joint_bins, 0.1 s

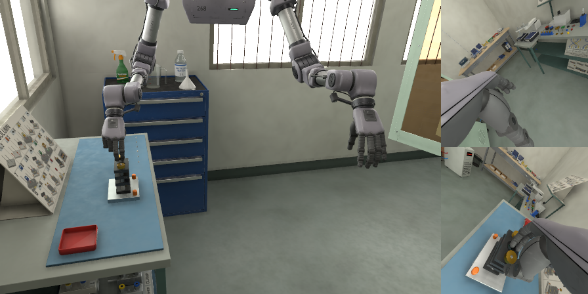R joints -17 17 102 21 -48 -9, 377 -345 144, -1 -1 -100, 98 18 -1, 36, tips 15 22 124, 23 72 126, 5 72 125, -11 40 66, -27 38 59. L joints 21 21 78 22 -63 -5, 592 425 269, 0 0 -100, -100 0 0, 96, tips 15 12 123, 26 -105 124, 5 -106 125, -16 -106 122, -40 -102 103. Torso joints 777. Base. Camera 1528 0 703, -91 2 -41, 0 100 3

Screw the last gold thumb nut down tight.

137 138 120 165 113 79 94 128 128 128 128 128 128 128 128 128 128 128 128 128 128 128 128 128 128 128 128 128 255 128 128 128 128 128 128 128 128 128 128 128 128 128 128 128 128 128 128 128
